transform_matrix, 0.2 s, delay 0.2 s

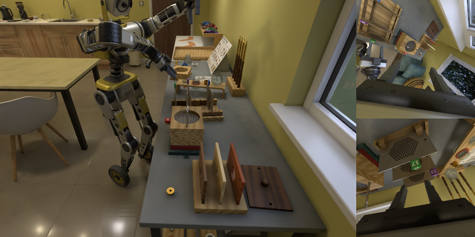R 399 34 248, 55 38 -74, -50 86 7, 46. L 497 54 547, 33 -48 -82, 67 -49 56, 75. Base. Camera 974 -875 653, -43 72 -55, 86 52 0
right matrix: -0.665 -0.500 0.554 0.399 -0.332 0.863 0.380 0.034 -0.668 0.069 -0.741 0.248; gripper: 0.046
left matrix: 0.669 0.668 0.326 0.497 0.726 -0.494 -0.478 0.054 -0.158 0.557 -0.815 0.547; gripper: 0.075
base: 0.000 0.000 0.000

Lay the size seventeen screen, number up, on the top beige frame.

right matrix: -0.583 -0.567 0.581 0.390 -0.402 0.823 0.401 0.048 -0.706 0.000 -0.708 0.231
left matrix: 0.669 0.668 0.326 0.498 0.726 -0.494 -0.478 0.055 -0.158 0.557 -0.815 0.547
